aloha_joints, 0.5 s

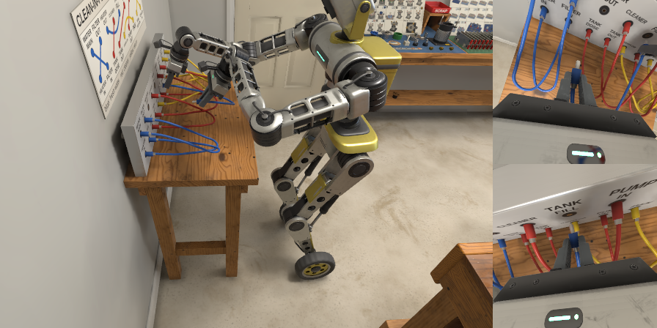R joints 57 23 -31 72 32 -92 23, 632 -253 943, 42 -4 -91, -8 -100 0, 15. L joints 73 10 -73 99 42 -93 81, 500 -43 986, 56 -12 -82, 0 -99 14, 15. Torso joints 409. Base. Camera 512 921 1590, -14 -71 -69, -99 15 4
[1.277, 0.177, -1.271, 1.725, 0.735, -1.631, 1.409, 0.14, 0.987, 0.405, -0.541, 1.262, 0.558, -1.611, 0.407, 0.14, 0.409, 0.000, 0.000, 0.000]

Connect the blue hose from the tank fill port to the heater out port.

[1.295, 0.186, -1.287, 1.726, 0.751, -1.613, 1.406, 0.00, 1.003, 0.396, -0.543, 1.226, 0.557, -1.594, 0.393, 0.00, 0.409, 0.000, 0.000, 0.000]
